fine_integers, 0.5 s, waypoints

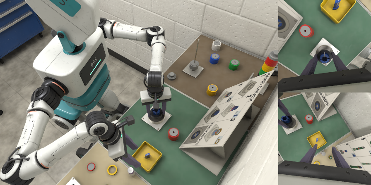R 474 -298 152, 37 8 -93, 53 -83 14, 64. L 461 -37 51, 0 0 -100, -86 -51 0, 59. Camera 661 -535 970, -29 51 -81, 92 39 -8
47420,-29824,15153,29176,8912,5909,6447,46126,-3671,5134,-27315,15491,-9,5862

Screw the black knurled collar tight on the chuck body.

47439,-29852,15131,29180,8912,5905,6446,46234,-3742,5141,-27360,15409,-10,7362
